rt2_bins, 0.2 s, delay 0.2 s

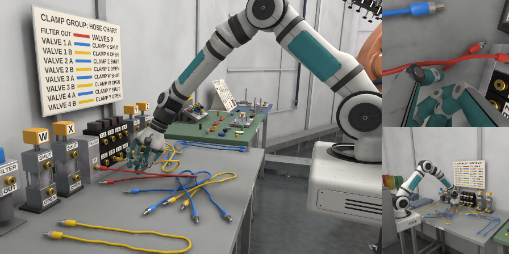R 707 38 42, 36 30 -88, 81 -56 14, 23, tips 0 -16 146, -20 7 93, 16 21 146, -9 13 146, 12 4 124. Base. Camera 159 806 393, 40 -89 -22, -91 -41 1

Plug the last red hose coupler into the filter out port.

0 128 128 123 128 128 126 218 128 128 128 128 128 128 128 128 128 128 128 128 128 128 128 128 128 128
